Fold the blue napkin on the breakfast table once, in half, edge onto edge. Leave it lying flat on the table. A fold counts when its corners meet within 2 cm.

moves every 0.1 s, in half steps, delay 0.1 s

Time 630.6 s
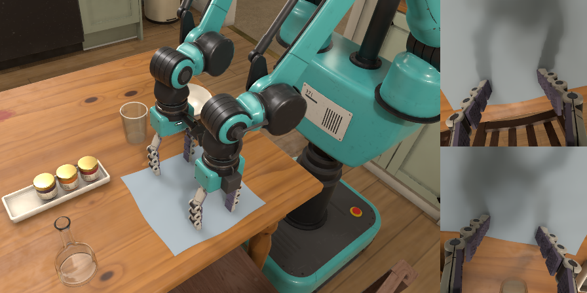C542 R482657408500600500420500440074e527524461 L507657372500600500580500560075e568525408

R498500499500500500490 L499502497500500500490
R498498499500500500490 L497500497500500500490
R496496498 L499502497500500500490
R496498498500500500490 L497500497500500500490
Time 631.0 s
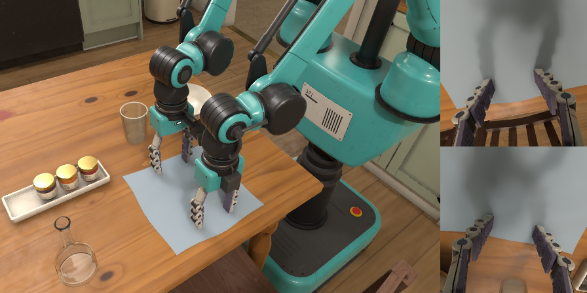C542 R481657408500600500420500440065e527524461 L507657372500600500580500560065e568525408

R496496498500500500490 L497500497500500500490
R498496499500500500490 L498502499500500500490
L500502500500500500490
L502504501500500500490
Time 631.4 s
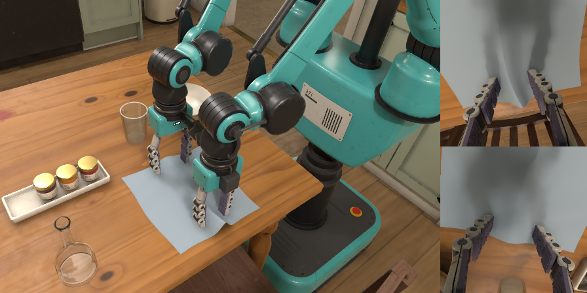C542 R481657407500600500420500440065e527524461 L506656372500600500580500560046e568525408

L502504501500500500490
R500498500500500500464 L502504501500500500490
hold
hold
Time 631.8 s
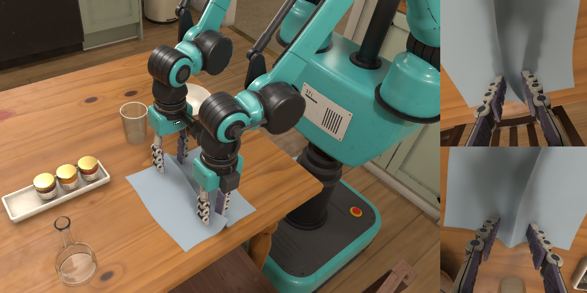C542 R481656407500600500420500440026e527524461 L506656372500600500580500560027e568524408

hold
R500496500500500500490 L500498500500500500490
R500492500500500500490 L500494500500500500490
R500492500500500500492 L498494499500500500491
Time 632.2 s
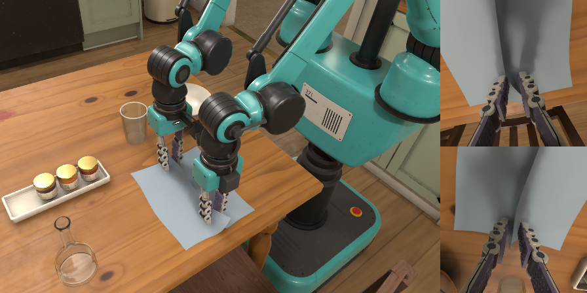C542 R481656407500600500420500440017e527524461 L506656371500600500580500560017e568524408

R500494500500500500492 L498496499500500500491
R498496499500500500493 L498498499500500500495
R496498498 L498498499
L499498497
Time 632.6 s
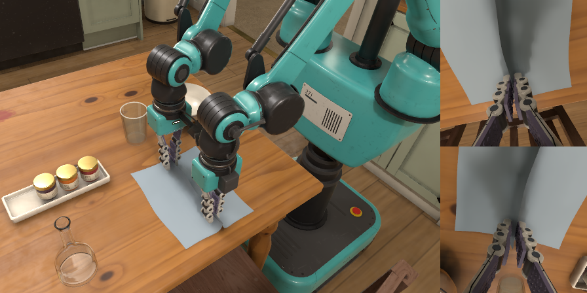C542 R480656407500600500420500440004e527524461 L506656371500600500580500560002e568525408

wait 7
L501496503
hold
hold
R498478499 L500478500
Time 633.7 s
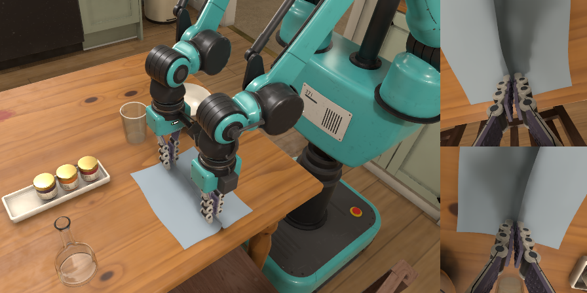C542 R480656407500600500420500440002e527524461 L506656371500600500580500560002e568525408

R495456496 L495456496
R484428488 L485426489
R472408480 L473408478499500502500
R453398467 L456398466
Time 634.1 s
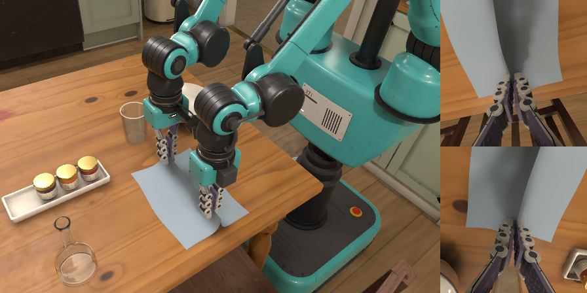C542 R478647405500600500420501440002e529520464 L504647369500600500580500560002e571521410

R441400457 L441400455
R430414447 L430414447
R424434445 L424434445
R442458458 L442458458
